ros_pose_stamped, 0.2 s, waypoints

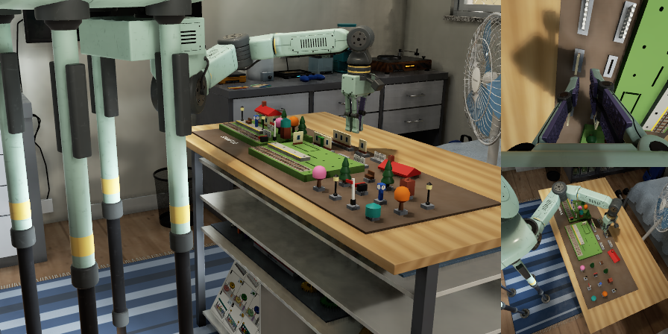R 736 -162 94, 0 0 -100, -99 14 0, 16. Base. Camera -673 -1133 478, 68 67 -29, 70 -71 0
pose: {position: {x: 0.7362, y: -0.1625, z: 0.0943}, orientation: {x: 0.654, y: -0.757, z: -0.001, w: 0.000}}
gripper: {position: 0.0160}
base: {forward: 0.0000, left: 0.0000, turn_left: 0.000}

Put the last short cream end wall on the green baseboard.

pose: {position: {x: 0.7462, y: -0.1824, z: 0.0770}, orientation: {x: 0.582, y: -0.813, z: 0.000, w: -0.002}}
base: {forward: 0.0001, left: -0.0005, turn_left: 0.000}
